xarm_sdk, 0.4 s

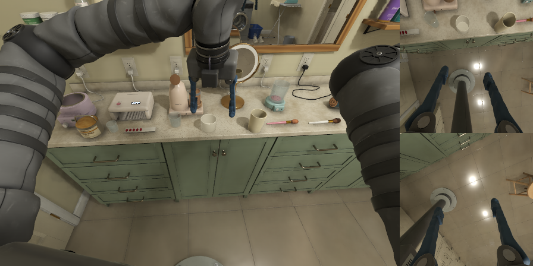R 351 -531 309, 0 0 -100, 0 -100 0, 124. L 467 38 294, 22 -4 -98, -4 -100 3, 93. Camera 100 13 568, 69 12 -71, 17 -99 0
right.set_servo_cartesian([351.4, -531.4, 308.5, 179.8, 0.0, 0.0])
right.set_gripper_position(850)
left.set_servo_cartesian([466.9, 38.3, 293.8, 178.4, -12.6, -2.0])
left.set_gripper_position(638)

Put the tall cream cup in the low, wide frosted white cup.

right.set_servo_cartesian([351.4, -531.4, 308.5, 179.9, 0.0, 0.0])
left.set_servo_cartesian([557.7, -35.2, 252.2, 178.1, -20.0, -8.4])
